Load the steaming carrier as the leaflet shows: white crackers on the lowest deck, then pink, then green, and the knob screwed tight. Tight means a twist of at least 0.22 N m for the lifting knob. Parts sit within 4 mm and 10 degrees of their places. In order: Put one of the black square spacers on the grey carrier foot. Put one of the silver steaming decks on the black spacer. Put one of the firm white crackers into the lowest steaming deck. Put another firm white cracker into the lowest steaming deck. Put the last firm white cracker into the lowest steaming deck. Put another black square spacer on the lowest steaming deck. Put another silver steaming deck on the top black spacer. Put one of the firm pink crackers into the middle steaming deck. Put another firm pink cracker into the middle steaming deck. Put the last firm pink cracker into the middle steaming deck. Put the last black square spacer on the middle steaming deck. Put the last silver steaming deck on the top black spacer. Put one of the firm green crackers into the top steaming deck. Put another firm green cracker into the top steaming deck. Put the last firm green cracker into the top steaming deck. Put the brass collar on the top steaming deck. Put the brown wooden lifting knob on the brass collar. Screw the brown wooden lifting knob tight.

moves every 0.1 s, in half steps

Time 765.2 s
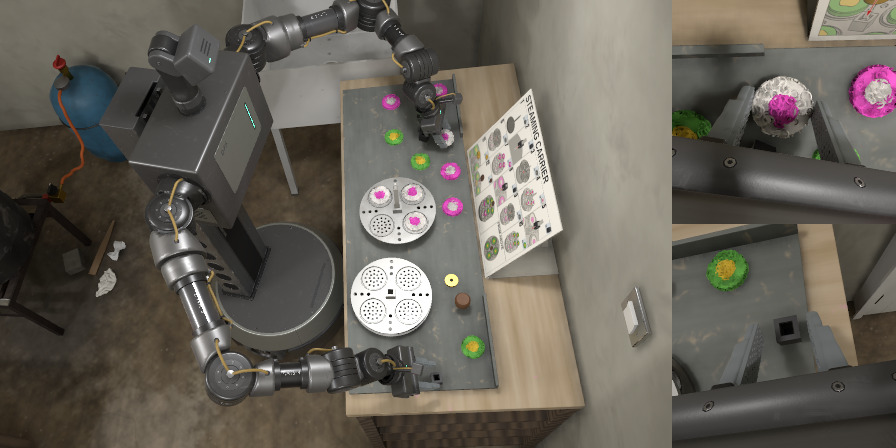C560 R507862337570571506509500400043e401790322 L528865516535593491476500403057e481788577

R498500499 L413450439e524446465
L397454424e536422442
L391462413e544408407
L396466406e544398377
L403472399e536398352
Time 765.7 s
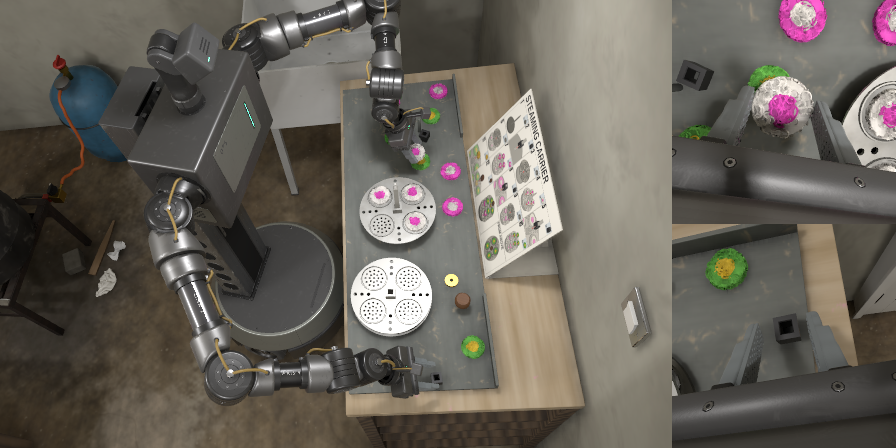C560 R507862337570571506509500400043e401790322 L505855496535593491476500403057e490770561

L410474394e521402334
L414482392e507428327
L418480385e489432321
L419486384e477452325
L423490386e464470338
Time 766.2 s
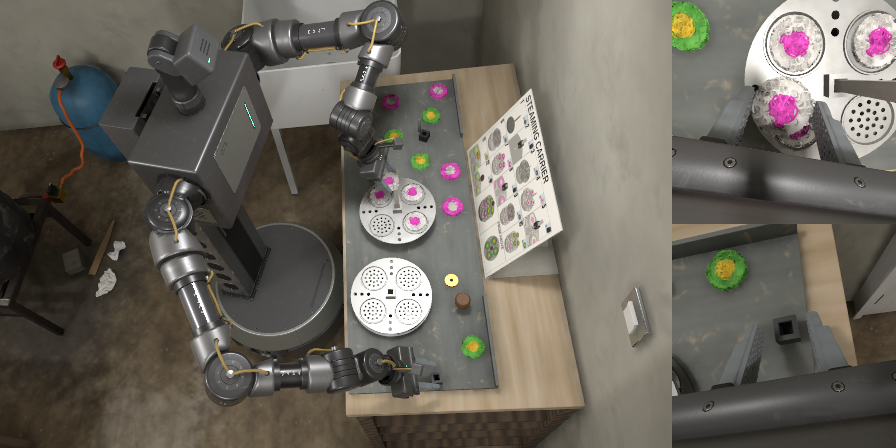C560 R507862337570571506509500400043e401790322 L485850469535593492476500403057e491752519

L426494381e450472346
L438498381e443476361
L472504398e457492402
L504514422e479514447
L526518455
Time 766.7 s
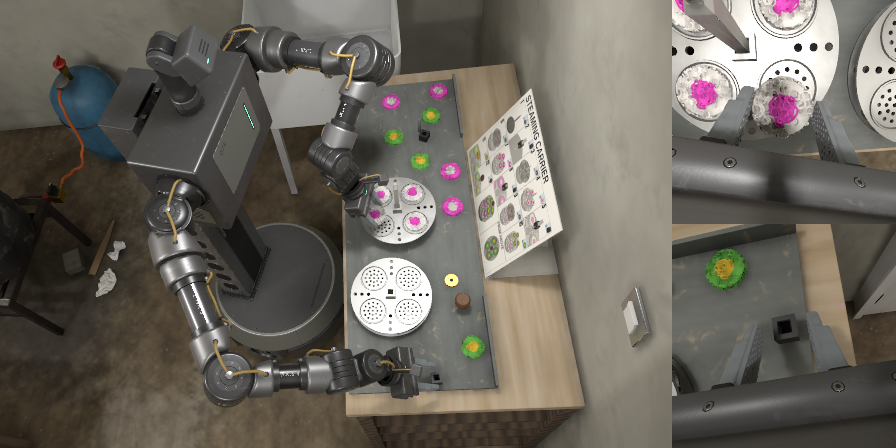C560 R507862337570571506509500400043e401790322 L477852444535593492476501403057e480750490

L527514479
L519506493
hold
hold
hold
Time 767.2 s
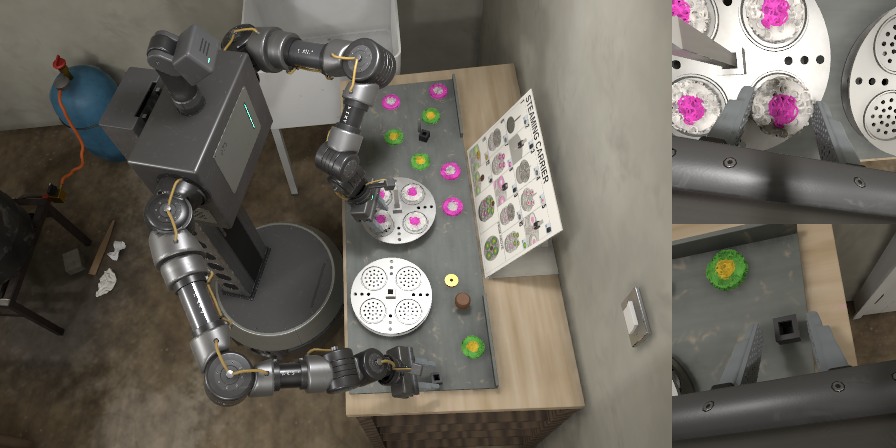C560 R507862337570571506509500400043e401790322 L480853443535593492476500403057e481752490

hold
R506516501 L501512503
R511534505500502500500 L498524503
R514546504 L498532503
R515542502 L501530503
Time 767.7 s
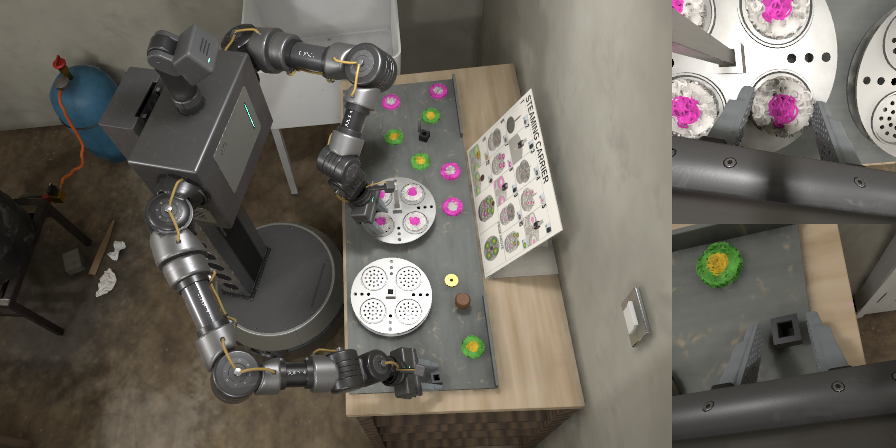C560 R509868337570571506508500400043e403793323 L480857443535593492476500403057e481755490

R512528500 L501522503
R507514500 L499514502
hold
L500502500
hold
R500500500500500500476 L500500500500500500514
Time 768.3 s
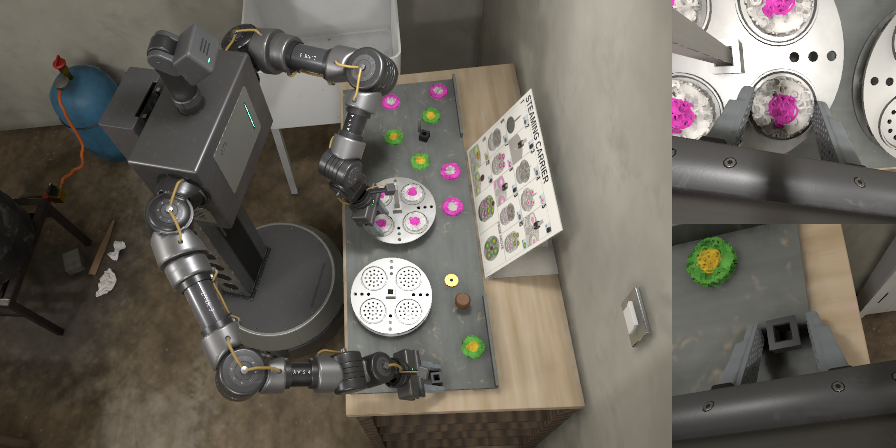C560 R511871337570571506508500400043e405795325 L480860443535593492476500403057e482758489

L500500500500500500511
hold
hold
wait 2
R499498502500500500490
hold
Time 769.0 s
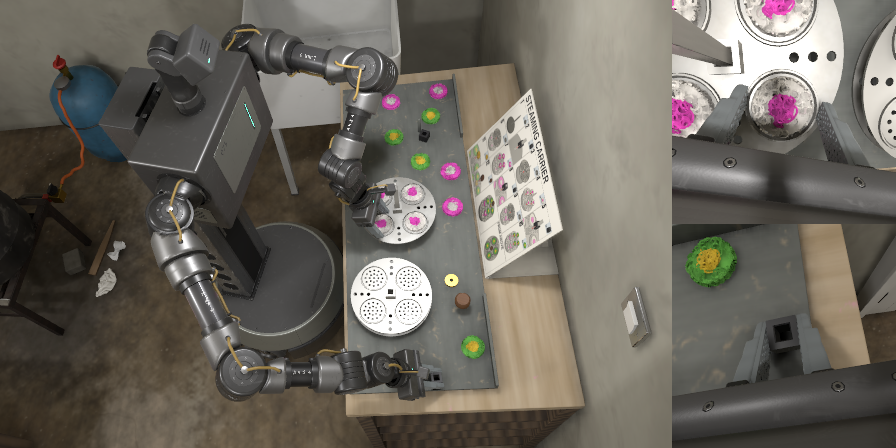C560 R511871337570571506508500400026e405795325 L480860443535593492476500403068e482758489

hold
hold
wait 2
R497482508498494499500 L500484512500502500500
R496462521498484499500 L502470527
R493438545500472500500 L508462555500504500500
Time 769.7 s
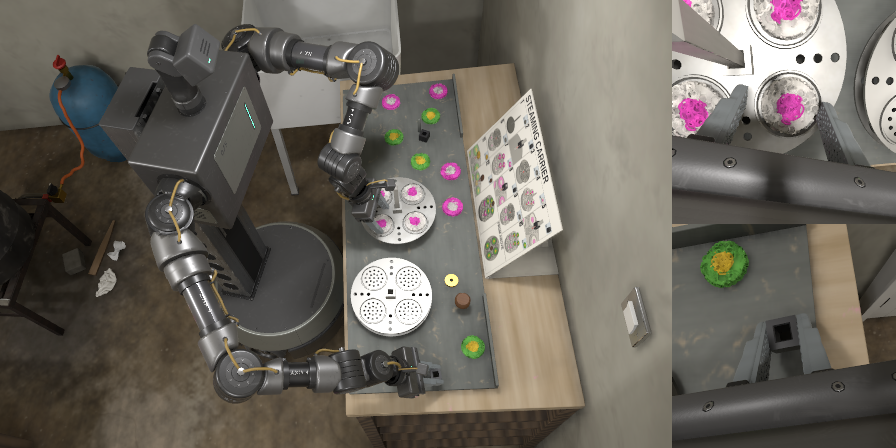C560 R510866340570571510514500401025e404793324 L480856446535593491475500403068e482755491

R491428570502464501500 L513468581500506500504
R488420591500458500500e503450492 L516478609500508500500e531468597
R487420607500456500500 L519486625500506500500e532474614
R483422617500456500500 L522490631500506500500e530484630
R483428621501456503500 L524494631500506500500e523494644
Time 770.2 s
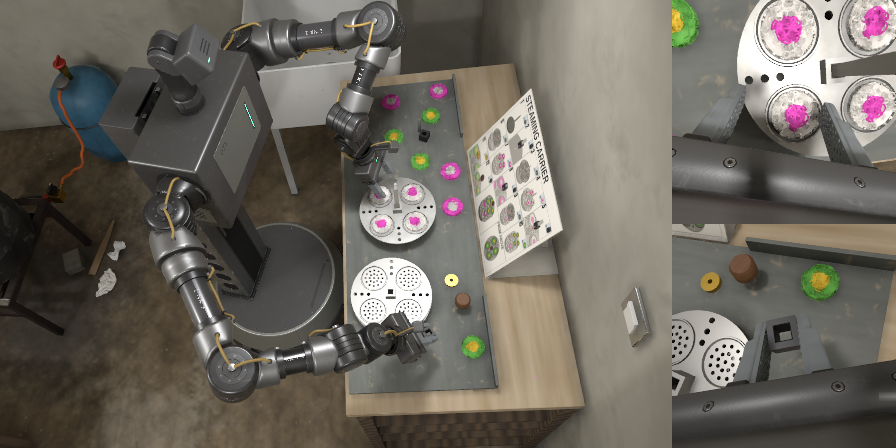C560 R506848363563570533547499412025e405783322 L484852474534593489469500405072e489749516

R481432625501456503500 L530494630500506500500e515498658
R480436627502456501500 L534494630502506501500e502504674
R480436629500456500500 L539492626500506500500e488516686
R480440634500456500500 L541494627500508500500e470536698
R482444635500456500500 L545496625500508500500e450538693
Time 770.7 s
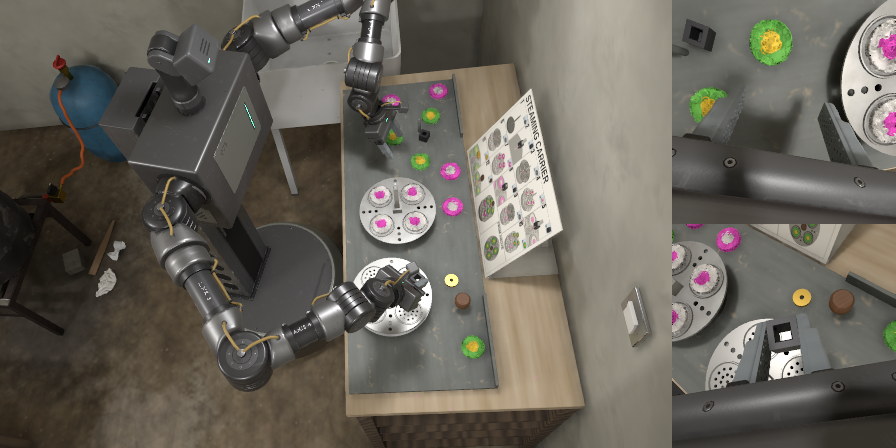C560 R502832394547571553575499434025e413775326 L493850505533593487464500407072e488752558

R480452638502456501500 L554498626502506501500
R479462635502456501500 L556502622500506500500
R477466634500456500500 L561502618500506500500
R476472633500456500500 L563508615500506500500
R476474633500458500500 L565514614501506498500
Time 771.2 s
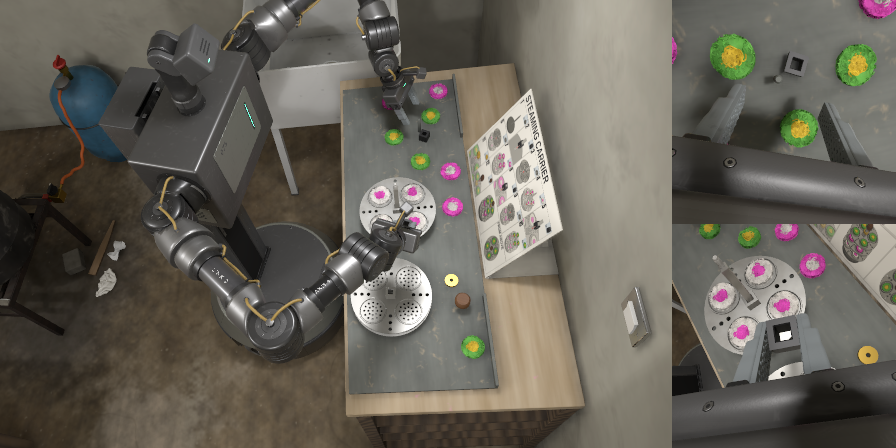C560 R496824427525571566594500465025e429769338 L507851534532594485459499409072e469760595

R476480633500458500500 L567522612501508498500
R478482630500458500500 L566526610501508498500
R481488613500460500500e562480581 L567532608500508500500
R483494591502466501500e548482570 L567534603500506500500
R490500562502476501500e534492552 L557536590500506500500
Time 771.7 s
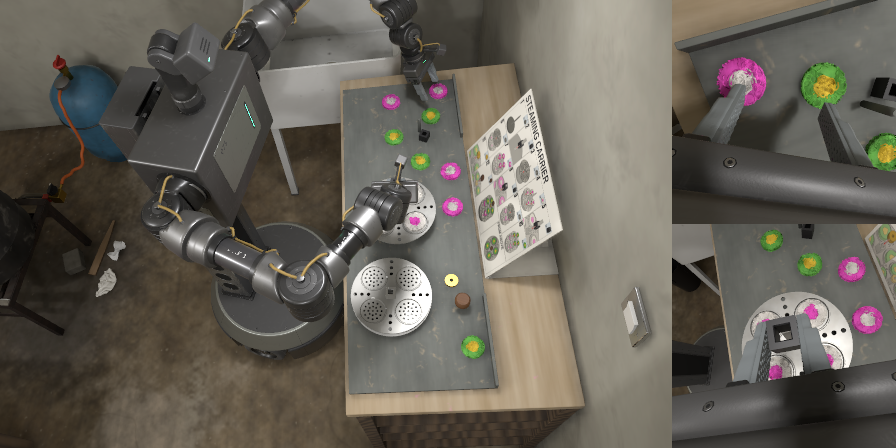C560 R491821454502571571600500497025e445765357 L523859560531594483454499411072e458767607

R494502539500486500500 L543532567501504498500
R498500518500494500500 L524528541501504498500
L512524522
L505514508
hold
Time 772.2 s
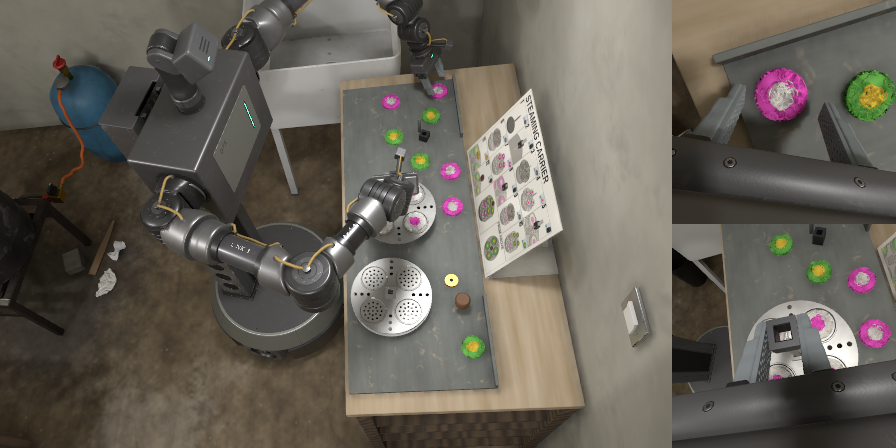C560 R490821458499571571600500501025e448765362 L527864568531593483452500413072e458769607

hold
hold
hold
R497510501
R497522501
R497528501
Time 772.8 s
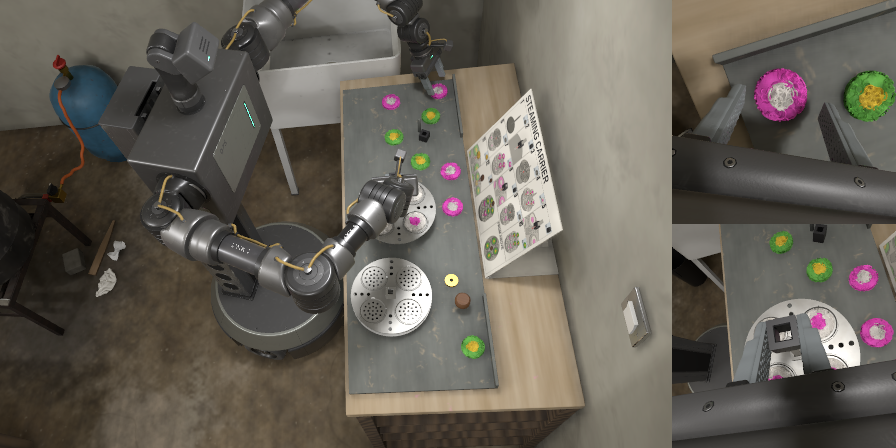C560 R490824458499571570600500501025e448766362 L527864568531593483452500412072e458769607

R498526499
R498524499501498498500
R498524499
R498526499500500500500
R498528499
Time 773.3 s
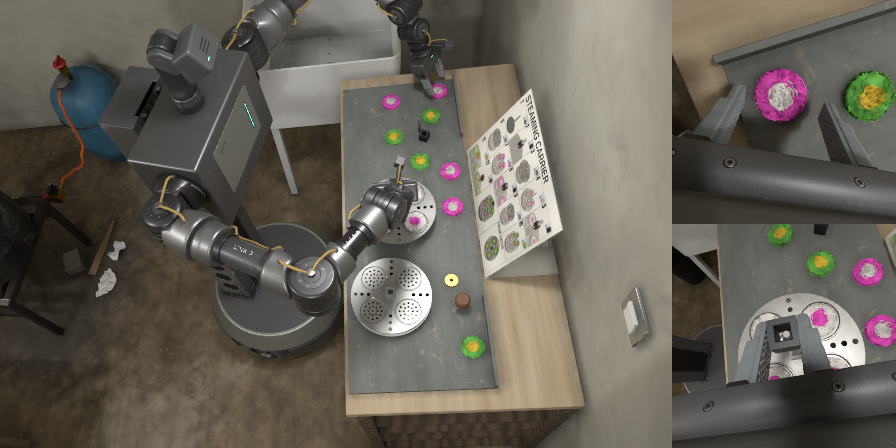C560 R490830458499571571600500502025e448770362 L527864568531593483452500412072e458769607

R500536500
R500546500
R501560503
R501568503
R500572500
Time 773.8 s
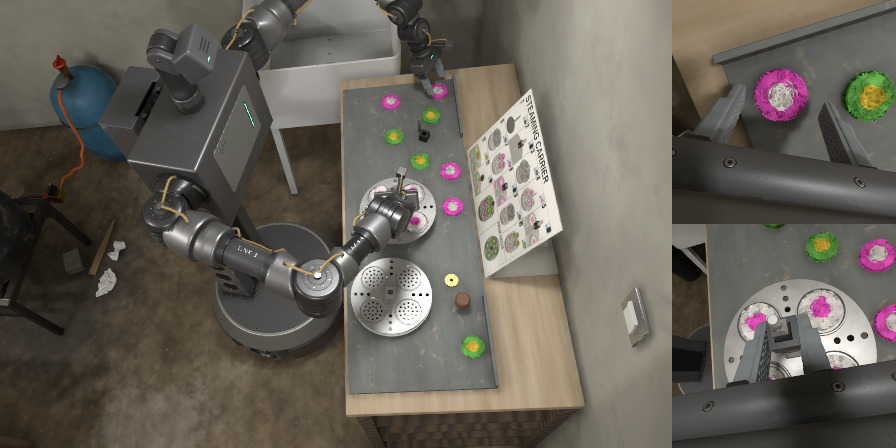C560 R490843458499571571600500502025e448777364 L527864568531593483452500412072e458769607

R498568499
R500554500
R498542499
R498524499
R498514499500500500515
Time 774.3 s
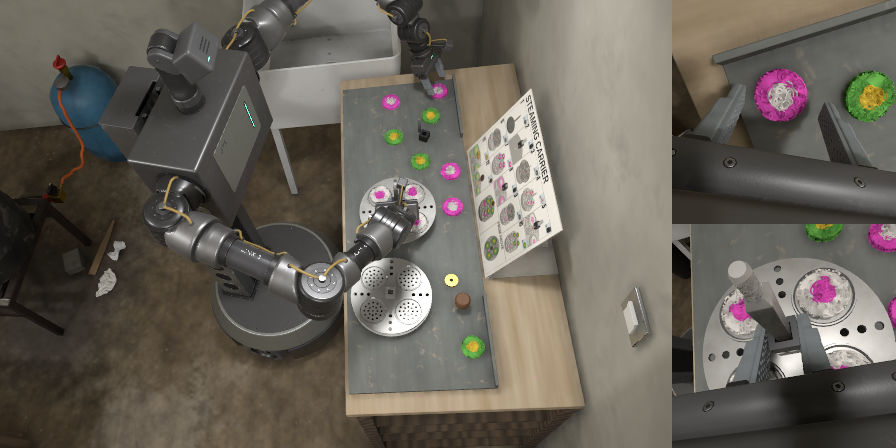C560 R490854458499571571600500502025e448785365 L528864568531593483452500412072e458769607

hold
hold
hold
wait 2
R500488486
R500476469500502500500
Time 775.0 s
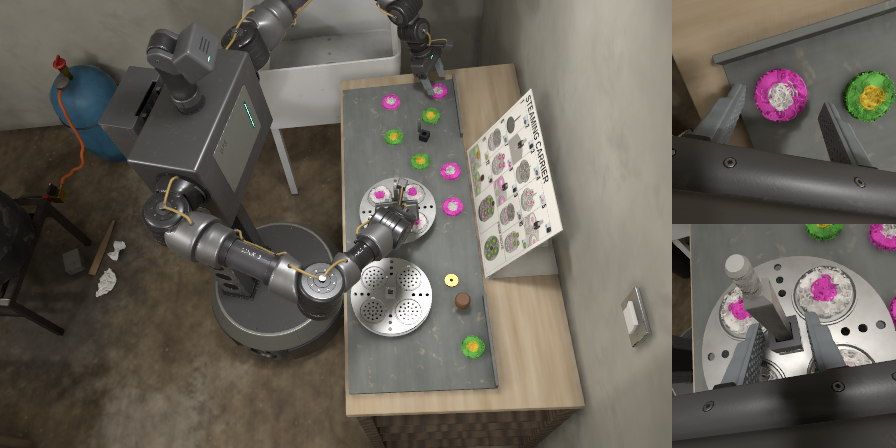C560 R490854457499571571600500502040e448785365 L527864568531593483452500412072e458769607

R497466444
R494464423500504500505
R489472401
R486486387500504500500
R484500379
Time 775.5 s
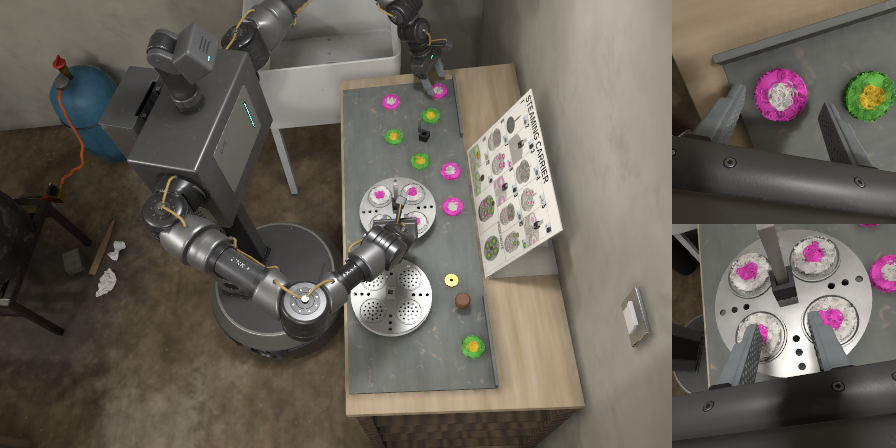C560 R488847438501571571600500499045e440779350 L527864568531593483452500412072e458769607

R485506377500504500500
R485510380
R484510379500504500500
R484510379
R482512385500504500503
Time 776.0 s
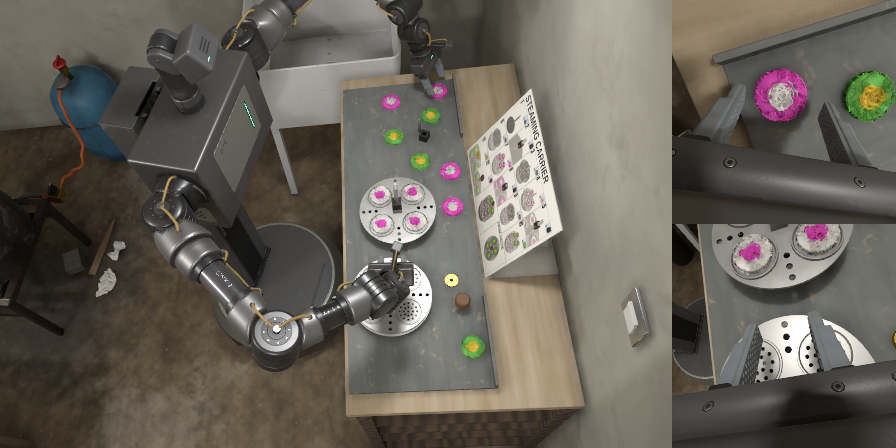C560 R485849408503571571600499496045e426777336 L527864568531593483452500412072e458769607

R484520405
R487526426499504502500
R494528456499502502494
R499522478
R500514496
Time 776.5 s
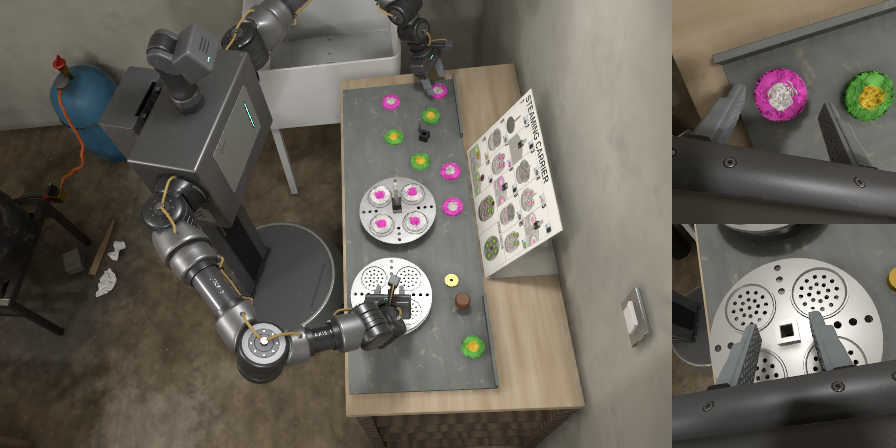C560 R483854392504571571600500494042e421778331 L527864568531593483452500412072e458769607

hold
R500500500
hold
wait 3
R499518506
R499534513
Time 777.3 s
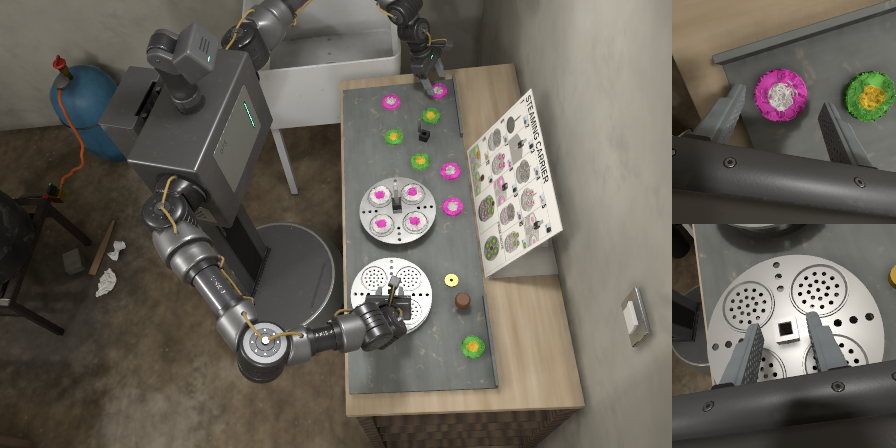C560 R483856392504571570600500494042e421779332 L527864568531593483452500412072e458769607

R498544518
R499540516
R500528512
R500514507
R501504503
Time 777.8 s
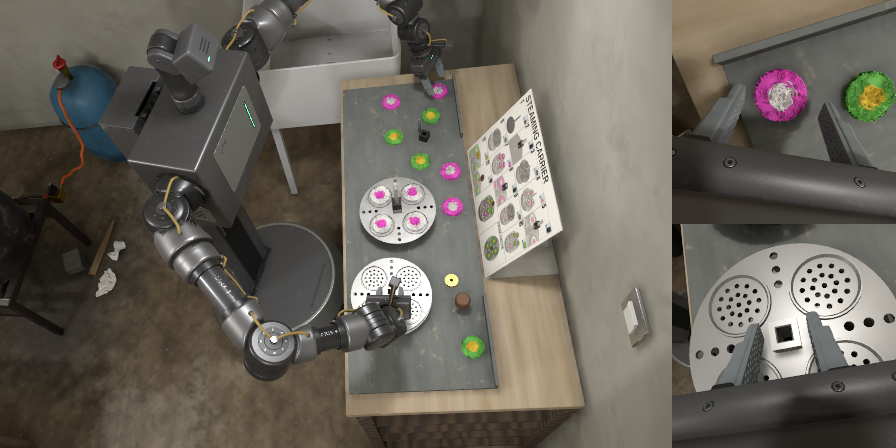C560 R483864395504571570600500494042e423784334 L527864568531593483452500412072e458769607

hold
hold
R500500500500500500475
hold
hold
hold
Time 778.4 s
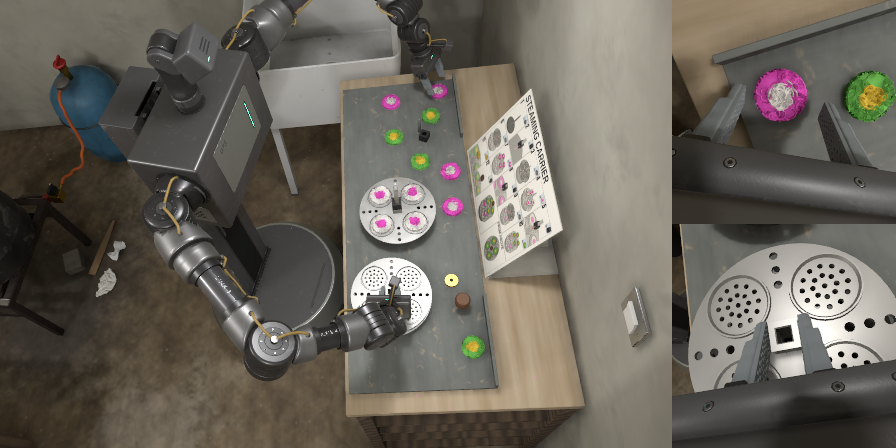C560 R483864396504571570600500494027e423784334 L527864568531593483452500412072e458769607

hold
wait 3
R501480503
R503458507
R505432522501498498500
R504420538
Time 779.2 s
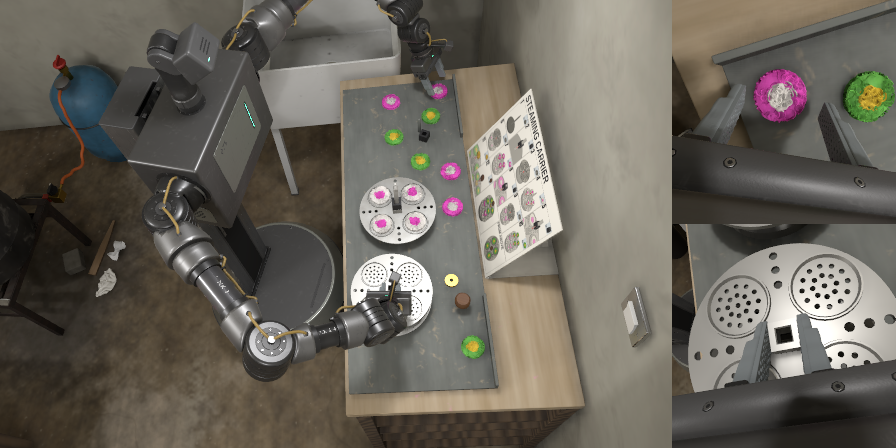C560 R483858397504571570600500494026e422781333 L528864568531593483452500412072e458769607

R507410561500496500500e515452507
R509406576500496500500e525450513 L499500502
R508406585500496500500
R510402586502496501500
R509406588502496501500
